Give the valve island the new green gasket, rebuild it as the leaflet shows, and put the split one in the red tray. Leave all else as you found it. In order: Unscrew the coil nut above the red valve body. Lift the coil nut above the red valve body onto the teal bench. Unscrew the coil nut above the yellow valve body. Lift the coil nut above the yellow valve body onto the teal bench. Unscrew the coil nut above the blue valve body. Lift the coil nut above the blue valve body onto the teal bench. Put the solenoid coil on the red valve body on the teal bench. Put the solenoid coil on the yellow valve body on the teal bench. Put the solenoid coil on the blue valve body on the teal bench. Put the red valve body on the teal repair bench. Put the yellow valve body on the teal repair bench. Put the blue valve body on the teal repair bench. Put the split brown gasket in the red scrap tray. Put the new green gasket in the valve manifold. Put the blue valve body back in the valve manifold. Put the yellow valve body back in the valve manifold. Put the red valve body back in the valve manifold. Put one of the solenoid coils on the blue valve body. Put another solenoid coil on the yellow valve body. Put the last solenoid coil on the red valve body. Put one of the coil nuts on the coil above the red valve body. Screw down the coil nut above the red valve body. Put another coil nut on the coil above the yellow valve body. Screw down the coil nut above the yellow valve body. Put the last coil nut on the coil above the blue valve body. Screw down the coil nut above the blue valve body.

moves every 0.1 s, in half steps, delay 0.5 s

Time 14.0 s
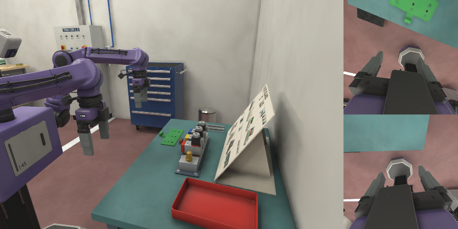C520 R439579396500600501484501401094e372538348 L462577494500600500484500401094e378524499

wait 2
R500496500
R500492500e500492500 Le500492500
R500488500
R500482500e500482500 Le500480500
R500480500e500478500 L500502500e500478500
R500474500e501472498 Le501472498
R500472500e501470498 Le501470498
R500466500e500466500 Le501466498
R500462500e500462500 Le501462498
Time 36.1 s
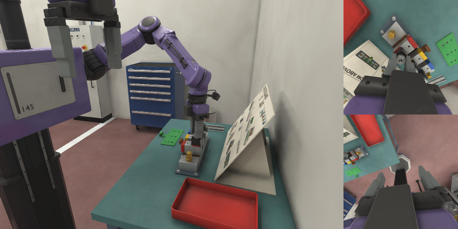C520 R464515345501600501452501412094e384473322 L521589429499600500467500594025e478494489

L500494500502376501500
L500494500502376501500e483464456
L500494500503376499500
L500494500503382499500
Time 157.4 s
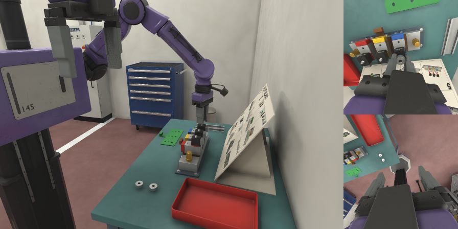C520 R464515345501600501452501412094e384473322 L531587458500600500551500586025e467478453

hold
L500492500
L500488500
L500488500
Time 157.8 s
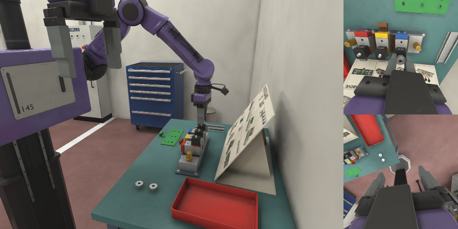C520 R464515345501600501452501412094e384473322 L531587457500600500544500590025e467478452

hold
hold
hold
L498488499
L497476498500502500500
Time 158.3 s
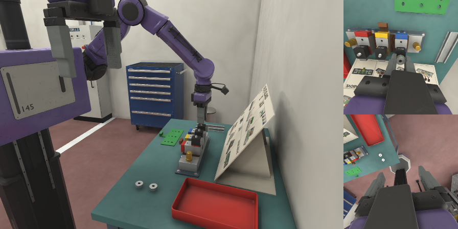C520 R464515345501600501452501412094e384473322 L531586457500600500544500590025e466477452

L488462493500512500500
L477456485500528500500
L459462468500550500500
L441478451500570500500
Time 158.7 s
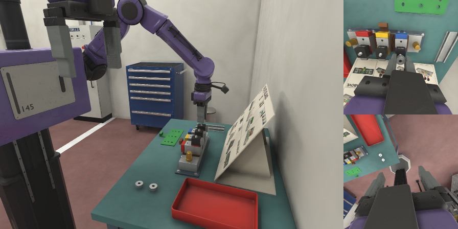C520 R464515345501600501452501412094e384473322 L531586457500600500544500590025e466477452

L428494437500586500500
L422502431500592500500
L420506430500594500500e461472512
L419506432499594502500
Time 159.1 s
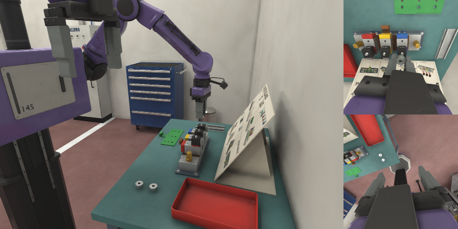C520 R464515345501600501452501412094e384473322 L529580456500600500552500585025e463474453

L420506434499594502500
L419506436499594502500
L420506434500594500500
L420506434500594500500
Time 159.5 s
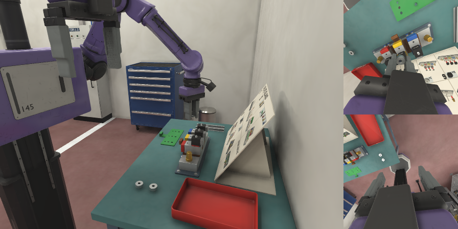C520 R464515345501600501452501412094e384473322 L515579444501600501589499545025e453467453

L421506433500594500500
L422508435499594502500e491494511
L423508434499594502500
L420510434499594502500
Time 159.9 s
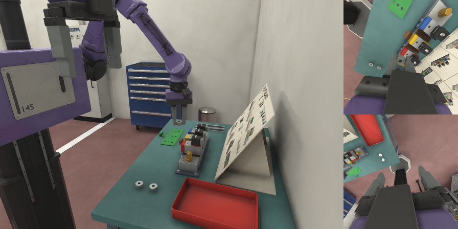C520 R464514345501600501452501412094e384473322 L502580433501600500600499493025e448464455

L421510433500594500500
L421512433500594500500
L421510433499594502500e509506491
L421512433499594502500
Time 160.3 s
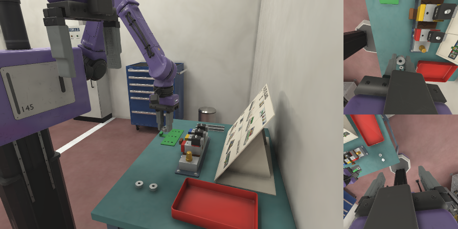C520 R464515345501600501452501412094e384473322 L488581422501600500581499442025e445462456

L423520436499594502500
L428532441500592500500
L434550449499582502500e526530453
L447566456499566502500
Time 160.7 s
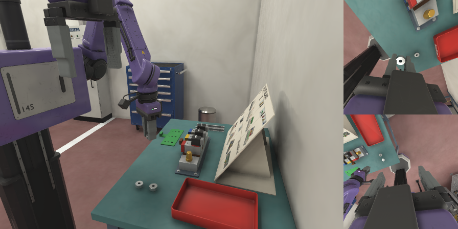C520 R464514345501600501452501412094e384473322 L475583411501600500539500408025e445462454

L462578470499542502500
L477582480
L488580489498508499500
L494574494
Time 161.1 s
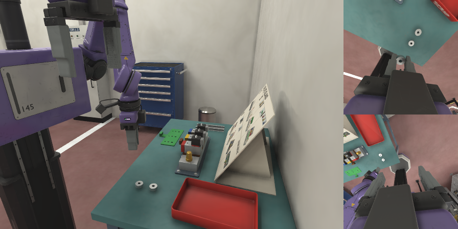C520 R464514345501600501452501412094e384473322 L463588402501600500487500401025e447465448

L498566499
L499556502
L501548503
L499538502
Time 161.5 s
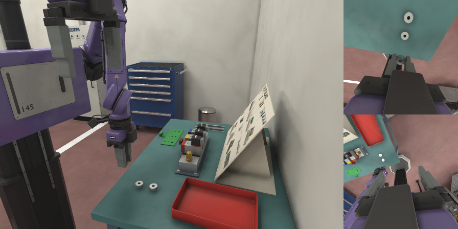C520 R464515345501600501452501412094e384473322 L458599397500600500469500405025e450471440

L500530500
L500522500
hold
hold
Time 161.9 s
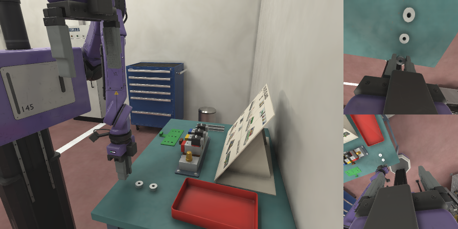C520 R464515345501600501452501412094e384473322 L457610397500600500468500405025e451478430

hold
hold
hold
L500500500500500500517
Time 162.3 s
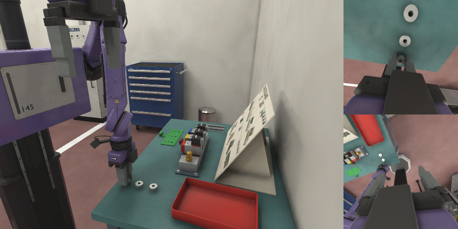C520 R464515345501600501452501412094e384473322 L457615397500600500468500405025e451482426

hold
hold
hold
hold
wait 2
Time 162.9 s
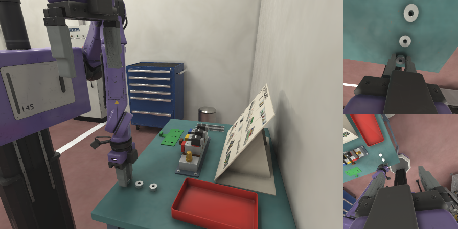C520 R464515345501600501452501412094e384473322 L457616397500600499468500405042e451482426

hold
L500502500
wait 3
L500488500
L500476500
L502456501e503470536
L503442502
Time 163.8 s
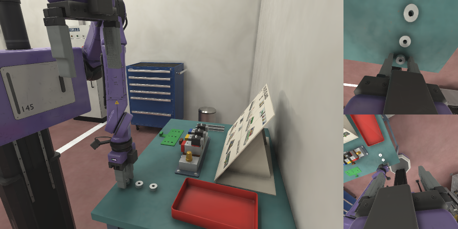C520 R464515345501600501452501412094e384473322 L457616397500600499468499405042e451482426

L508422502
L511410504
L524402511
L541402521
L560414532
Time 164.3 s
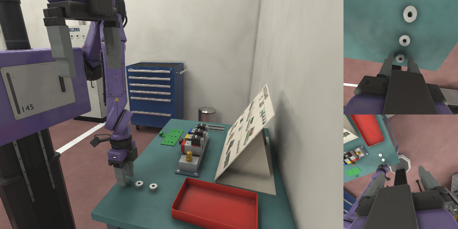C520 R464515345501600501452501412094e384473322 L457612397500600499468500405042e452478430

L578432541
L593454547
L601468550e538508572
L605478550
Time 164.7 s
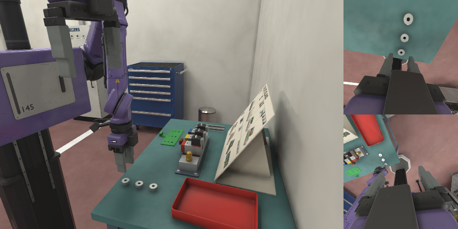C520 R464515345501600501452501412094e384473322 L459599398501600499469499405042e451471439

L605482550
L606484553
L606482557
L606482557
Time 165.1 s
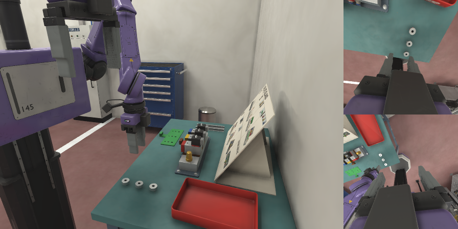C520 R464514345501600501452501412094e384473322 L473586405500600499468499405042e455467458

L604482556e531526547
L600486554
L596492554
L587504549
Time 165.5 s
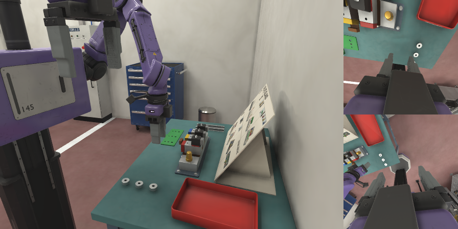C520 R464515345501600501452501412094e384473322 L490582413500600499468499405042e461470467

L577518543
L556538531
L537552521
L517556510
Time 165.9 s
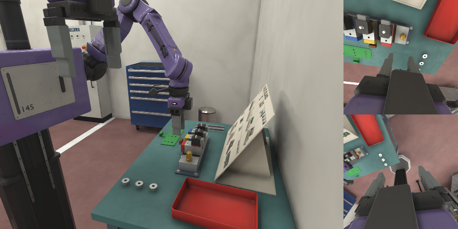C520 R464514345501600501452501412094e384473322 L506580421500600499468499405042e465473473

L504552505e523526492
L499546502
L498538499
L498530499
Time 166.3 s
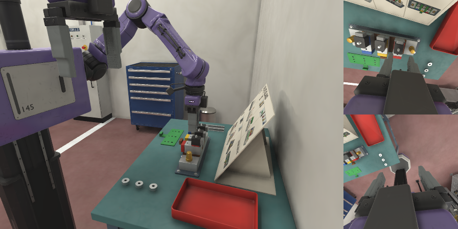C520 R464514345501600501452501412094e384473322 L519582428500600499468499405042e470479476

L499522497
hold
L500506500
hold
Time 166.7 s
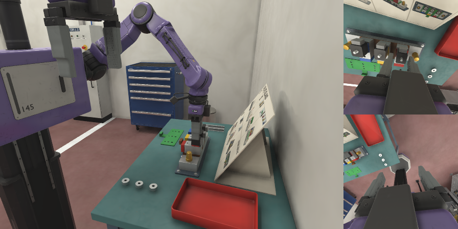C520 R464514345501600501452501412094e384473322 L521591429500600500468500405042e474483475

hold
hold
L497500496
L497500496500500500493
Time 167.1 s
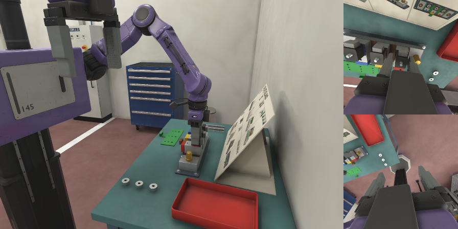C520 R464515345501600501452501412094e384473322 L521595429500600499468500405042e476485473

hold
L499500497500500500493
hold
L498500499500500500493
hold
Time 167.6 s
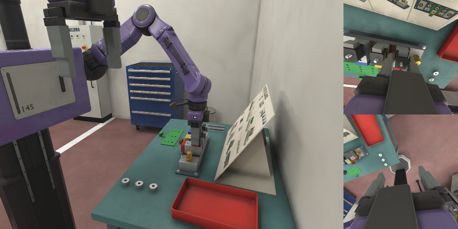C520 R464515345501600501452501412094e384473322 L521596429500600499468499405042e476485473

hold
hold
L500498500
L500494500
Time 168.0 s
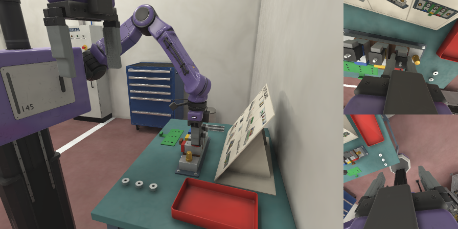C520 R464514345501600501452501412094e384473322 L521596429500600499468500405030e476485473

L500490500
L498488499
hold
hold
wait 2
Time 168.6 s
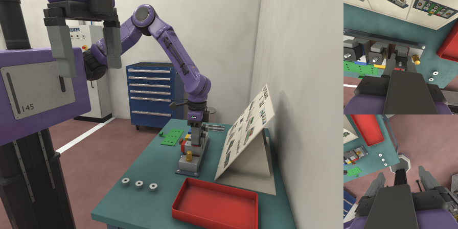C520 R464515345501600501452501412094e384473322 L521595429500600499468500405029e476485473

L498486499
L498474499
L499456502
L497444501
L489432499e474470522
L475428495
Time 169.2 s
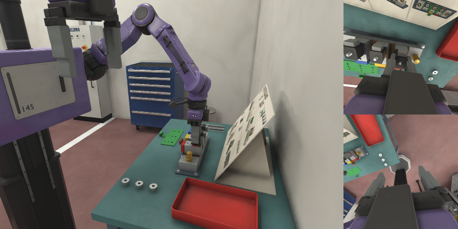C520 R464515345501600501452501412094e384473322 L520594429500600500468500405029e475484473

L448446487
L427470479
L411494475
L405508474
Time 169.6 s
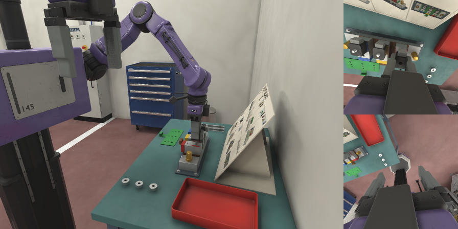C520 R464515345501600501452501412094e384473322 L520588429500600499468499405029e473482475

L405516474e473476483
L405520474
L406520475
L406522475
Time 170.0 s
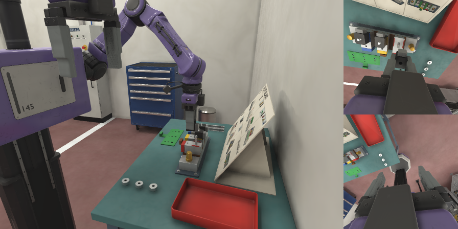C520 R464514345501600501452501412094e384473322 L514579427501600499468499405029e467475477

L406520472
L406520472
L406522472
L411528475
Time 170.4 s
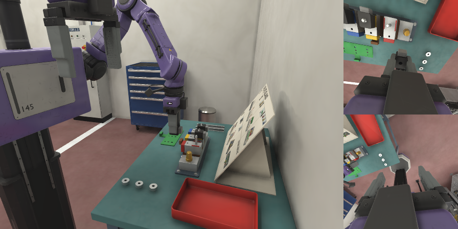C520 R464515345501600501452501412094e384473322 L498581422501600500468500405029e462470474

L419544477e488502440
L430560481
L449572485
L466574490
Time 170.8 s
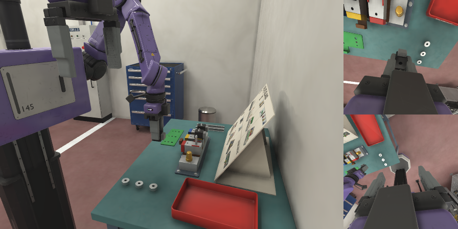C520 R464515345501600501452501412094e384473322 L482585418501600500468500405029e457467467

L482570495
L492566498
L496560500
L497554501
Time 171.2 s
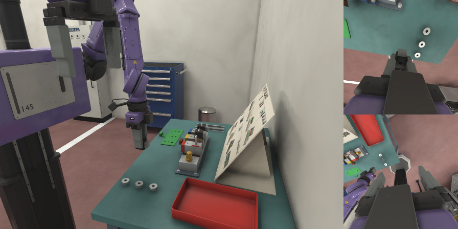C520 R464514345501600501452501412094e384473322 L468591414501600500469500405029e454466457

L498544499
L497538501
L500528500
L500520500
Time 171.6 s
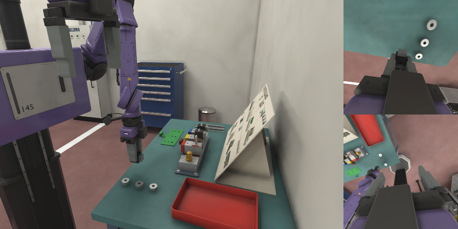C520 R464515345501600501452501412094e384473322 L464604413500600500468500405029e455471445

L502512501
hold
hold
hold
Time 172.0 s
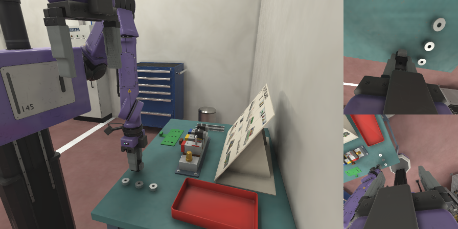C520 R464515345501600501452501412094e384473322 L464613413500600500468500405029e457478436

L498500499500500500515
hold
hold
hold
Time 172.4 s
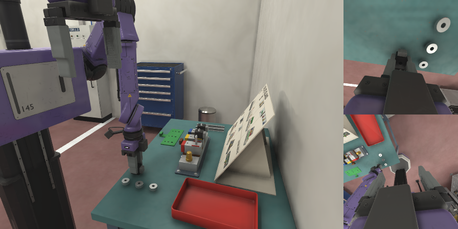C520 R464515345501600501452501412094e384473322 L464615413500600499468500405029e457479434

hold
hold
L500488500
L500474500
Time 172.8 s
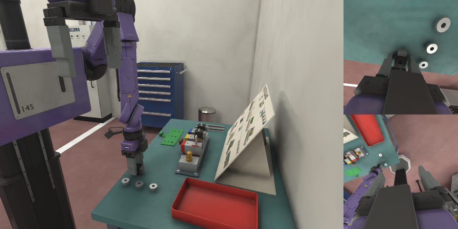C520 R464515345501600501452501412094e384473322 L464615413500600499468500405044e457479434

L500456500
L500444500
L503426502
L509412505e489452590
L522404510
L536404518
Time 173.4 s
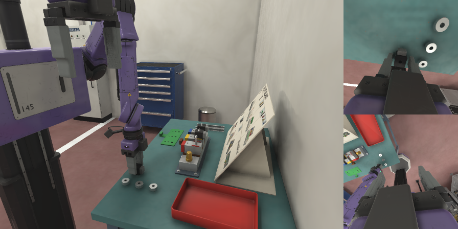C520 R464515345501600501452501412094e384473322 L464613413500600499468500405044e457478436

L559418531
L577436539
L589458545
L598474550e527516570
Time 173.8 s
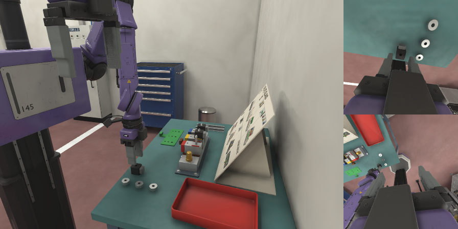C520 R464515345501600501452501412094e384473322 L465602413501600499469499405044e455470446

L602482551
L604486552
L606484553
L606484553
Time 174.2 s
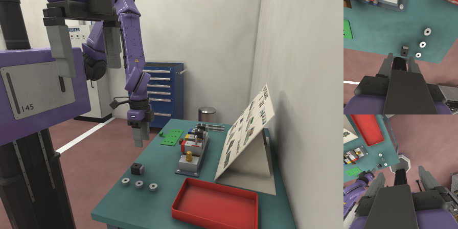C520 R464514345501600501452501412094e384473322 L472588417500600499468499405044e454465464

L605482550e528528541
L603482549
L599486549
L594492546
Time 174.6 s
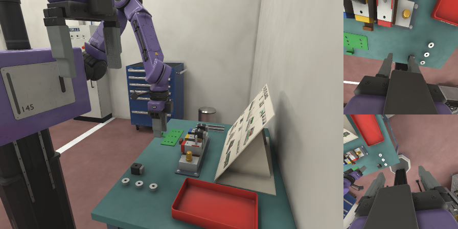C520 R464515345501600501452501412094e384473322 L491583426500600499468499405044e460469477

L584506543
L573520537
L553536528e533538502
L534548517
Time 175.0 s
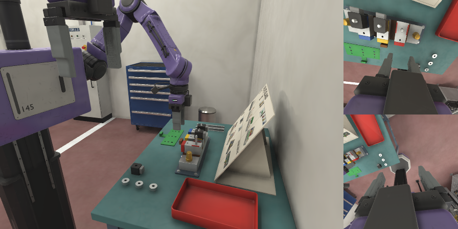C520 R464514345501600501452501412094e384473322 L506581433500600499468499405044e464473482

L516554509
L505552503
L500546500
L500538500
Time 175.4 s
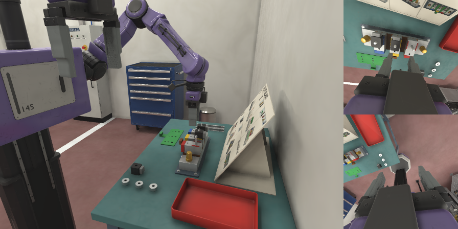C520 R464514345501600501452501412094e384473322 L521581440500600499468499405044e469478485

L500530500
L500522500
hold
L498506499
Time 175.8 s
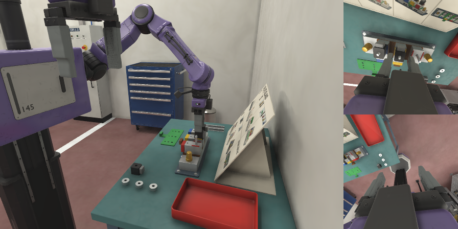C520 R464515345501600501452501412094e384473322 L525589442500600499468499405044e473484484

hold
hold
hold
L501500503
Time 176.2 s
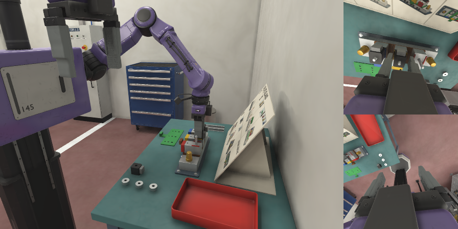C520 R464515345501600501452501412094e384473322 L525595442500600499468500405044e475486482

L502498505500500500493
hold
L501498503500500500493
hold
L500500500500500500493
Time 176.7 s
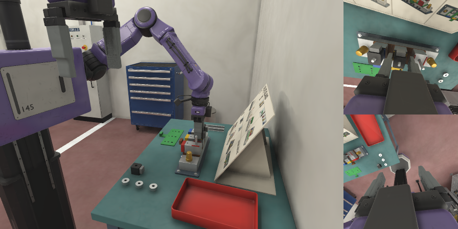C520 R464515345501600501452501412094e384473322 L525596442500600499468500405044e475486482

hold
hold
hold
L499490502500500500493
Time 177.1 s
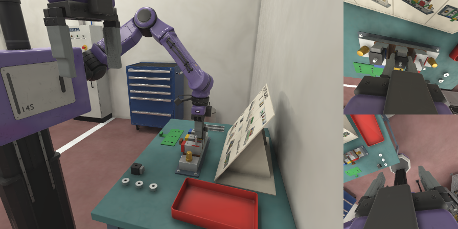C520 R464514345501600501452501412094e384473322 L525596443500600499468500405032e475486482

L499476502500500500504
L499458502e487484515
L499444502
L494426499
L484420496
L458436490
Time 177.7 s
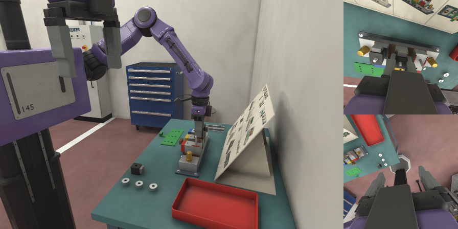C520 R464515345501600501452501412094e384473322 L525595443500600499468500405029e475486483

L431460484e457460511
L411488480
L405504477
L405514474
